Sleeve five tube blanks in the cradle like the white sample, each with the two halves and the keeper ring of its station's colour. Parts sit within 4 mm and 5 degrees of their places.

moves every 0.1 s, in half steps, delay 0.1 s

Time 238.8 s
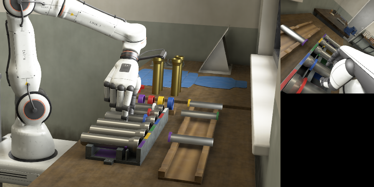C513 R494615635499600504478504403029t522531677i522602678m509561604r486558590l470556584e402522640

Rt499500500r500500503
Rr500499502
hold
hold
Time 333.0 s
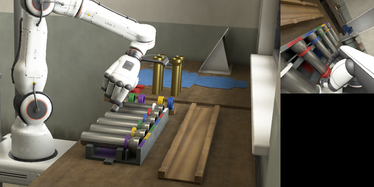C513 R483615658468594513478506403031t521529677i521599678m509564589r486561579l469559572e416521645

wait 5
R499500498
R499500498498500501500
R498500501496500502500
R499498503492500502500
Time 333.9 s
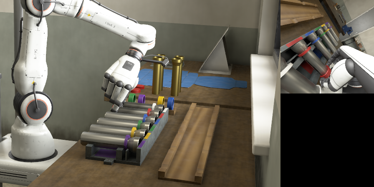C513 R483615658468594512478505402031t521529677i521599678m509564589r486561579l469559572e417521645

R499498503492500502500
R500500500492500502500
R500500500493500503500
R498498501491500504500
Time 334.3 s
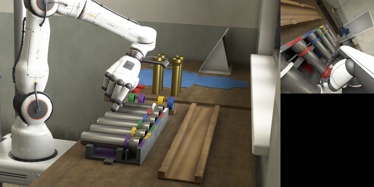C513 R483615658466594505478498402031t521529677i521599678m509564589r486561579l469559572e420521647

R499498503490500502500
R501500502492500502500
R500500500
hold
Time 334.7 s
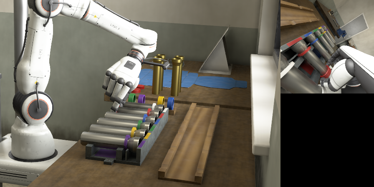C513 R483615658465594500478492403031t520529677i521599678m509564589r486561579l469559572e422522648

R497500499
hold
R499500498502500499500
R498500496510500498500
R498500492516500497500
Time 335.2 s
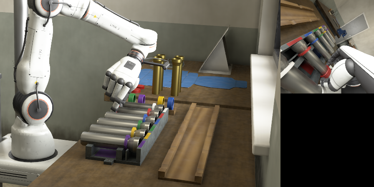C513 R483615658465594504478496402031t521529677i521599678m509564589r486561579l469559572e421521647

R498500492520500495500
R498502492519500493500
R497500493517500494500
R497500493517500494500
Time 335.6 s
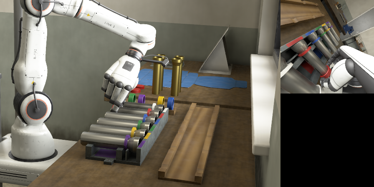C513 R483615658469593517478511403031t521529677i521599678m509564589r486561579l469559572e414521644

R496502491520500495500
R497502493515500495500
R498500496507500497500
R499500498
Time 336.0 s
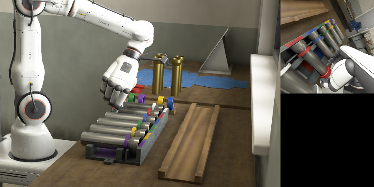C513 R483615657471592527479522405031t521529677i521598678m509564589r486561579l469559572e409521642

hold
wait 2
R499500498498500501500
R500500500495500503500
R501500502490500502500
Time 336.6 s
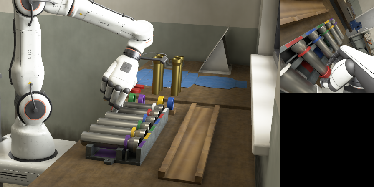C513 R483615657471592525479520404031t521529677i521598678m509564589r486561579l469559572e410521642

R501500502488500503500
R501500502488500503500
R503500501490500502500
R501500502490500502500
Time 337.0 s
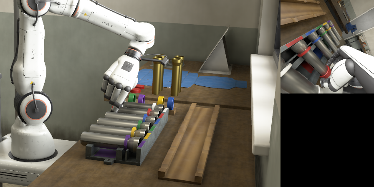C513 R483615657469593518478511403031t520529677i521598678m509564589r486561579l469559572e414521644

R500500500488500503500
R500500500488500503500
R501500502490500502500
R501500502492500502500t502514498
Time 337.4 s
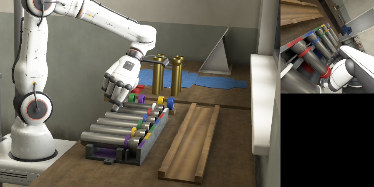C513 R483615658467594510478503402031t520529677i521598678m509564589r486561579l469559572e418521645

hold
R499500498498500501500
hold
hold
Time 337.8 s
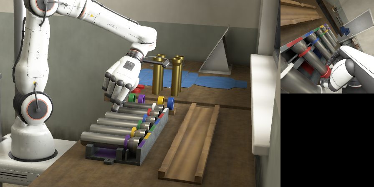C513 R483615658467594508478500402031t521529677i521598678m509564589r486561579l469559572e419521646

hold
hold
hold
hold
R499498498
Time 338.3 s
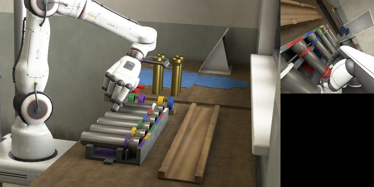C513 R483615658467594508478500402031t521529677i521598678m509564589r486561579l469559572e419521646

R497496499502498499500
R498498496512498497500
R497498495520500495500
R496498491523502494500
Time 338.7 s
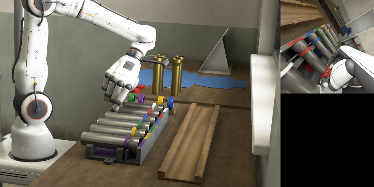C513 R483615658468594515479508403031t521529677i521599678m509564589r486561579l469559572e415521644

R497498493523500494500
R498498492523500494500
R498500492522500494500
hold
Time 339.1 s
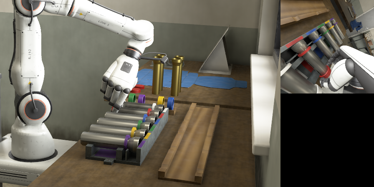C513 R483615657472591531479526406031t521529677i521599678m509564589r486561579l469559572e408521642

R498498496504500498500
hold
hold
hold
hold
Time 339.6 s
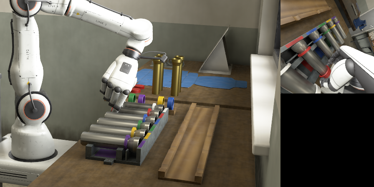C513 R483615657472590533480528406031t521529677i521598678m509564589r486561579l469559572e407521641

hold
hold
hold
hold
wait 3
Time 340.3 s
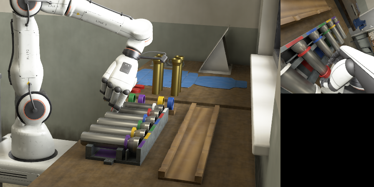C513 R483615657472590532480527406031t521529677i521598678m509564589r486561579l469559572e407521641

hold
hold
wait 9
R499498498
R499496498498500501500
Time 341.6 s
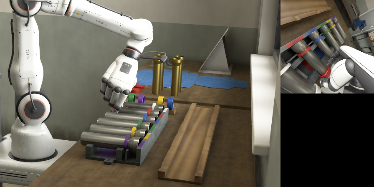C513 R483615657472590532480527406031t521529677i521598678m509564589r486561579l469559572e407521641

R500496500494500501500
R499496503492500502500
R501496502490500502500
R501498502488500503500
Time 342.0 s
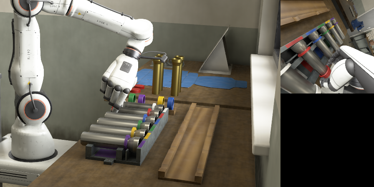C513 R483615657472592528479522405031t522529677i521599678m509564589r486561579l469559572e409521642

R501498502488500503500
R501498502488500503500
R501498502488500503500
R501498502490500502500
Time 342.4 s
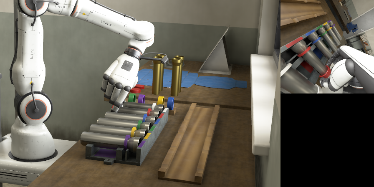C513 R483615657469593519479513403031t522529677i521599678m509564589r486561579l469559572e414521643

R501496502490500502500
R501496502488500503500
R501496502489500505500
R499496503491500504500
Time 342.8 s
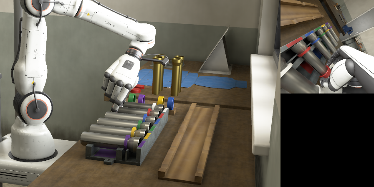C513 R483614658468594511479504402031t522529677i521599678m509564589r486561579l469559572e417521645

hold
Rt500513497
hold
hold
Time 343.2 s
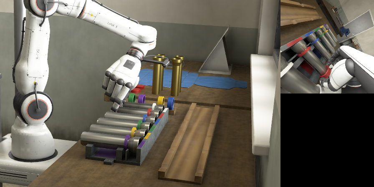C513 R483614658466594508479500402031t522529676i521599678m509564589r486561579l469559572e419521646

hold
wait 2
R499500498
R499502498
R496502495510500498500
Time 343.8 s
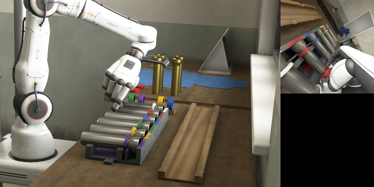C513 R483614658466594508479501402031t522529676i521599678m509564589r486561579l469559572e419521646

R495500494517500494500
R497498495514500496500
R499498498
hold
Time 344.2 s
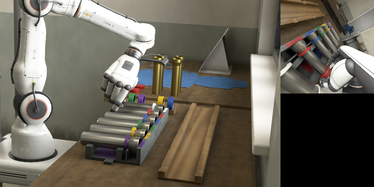C513 R483615658468593516479510403031t521529676i521599678m509564589r486561579l469559572e415521644

hold
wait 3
R500498500t500511498i502490498
Rt500505499i501496499
R500498500t500499500i499500500
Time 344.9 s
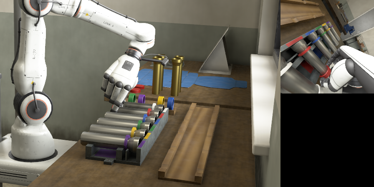C513 R483615658468594516479509403031t521529676i522599678m509564589r486561579l469559572e415521644

R500496500i499501500
R499490498t500498500i500501500
R499484498t500497500i501501500
R497476499t500495500i500504500m500500501r500500501l500500501
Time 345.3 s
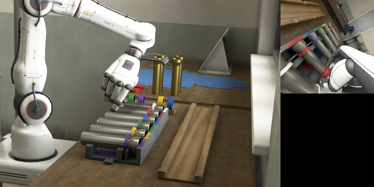C513 R483613658468594516479509403034t521528676i521601678m509564589r486561579l469559572e414521644

R498470496i500507500m500499507r500499502l500499502
R498478496t500499501m500497510r500497509l501497507
Rm500498511r500498506l501498505
Rt500501500m500500508r500496506l501498507
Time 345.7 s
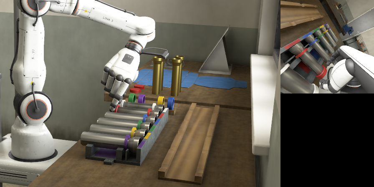C513 R483609658469594516479509403040t521524677i521608678m509561598r486558585l469557577e413521643

Rm500501505r500498505l501499506
Rl501499505
Rr500500503
Rm500500501r500501502l500500501
